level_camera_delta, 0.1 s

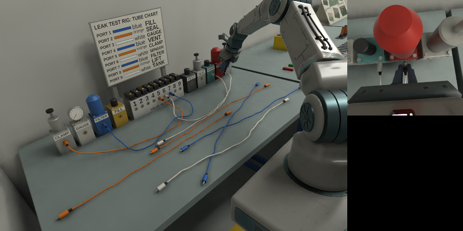R 213 446 1144, -27 91 32, 77 0 63, 11. Base. Camera 1353, -6 52 85, 99 12 0

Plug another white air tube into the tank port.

R491500509501500500489 B500500499
